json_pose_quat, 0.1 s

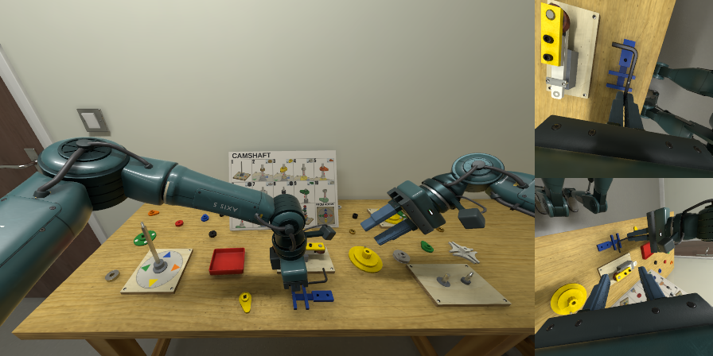R 419 -246 1018, 0 71 -71, 0 71 71, 50. L 381 -70 894, 0 -15 -99, -100 0 0, 5. Base. Camera 121 -1 1312, 89 -1 -46, -1 -100 0
{"right": {"position": [0.419, -0.246, 1.018], "rotation": [0.000, 0.002, 0.924, 0.383], "gripper": 0.050}, "left": {"position": [0.381, -0.070, 0.894], "rotation": [0.055, 0.704, -0.706, 0.054], "gripper": 0.005}, "base": [0.000, 0.000, 0.000]}

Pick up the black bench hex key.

{"right": {"position": [0.419, -0.247, 1.018]}, "left": {"position": [0.388, -0.086, 0.906], "rotation": [0.092, 0.700, -0.702, 0.091], "gripper": 0.004}}
